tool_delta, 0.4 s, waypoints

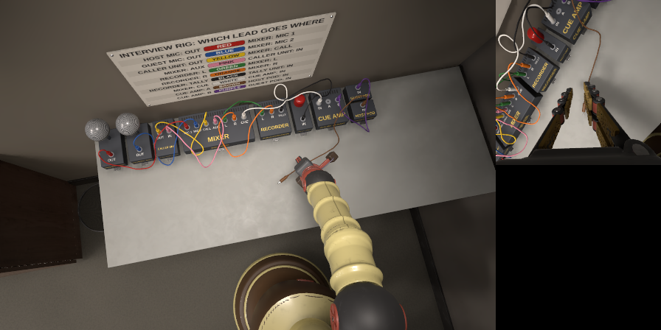R 182 1161 253, 0 91 41, 72 29 -63, 24. Base. Camera 1294, -1 98 21, 100 1 0

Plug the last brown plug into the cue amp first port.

R414481496476468512500 B500500500
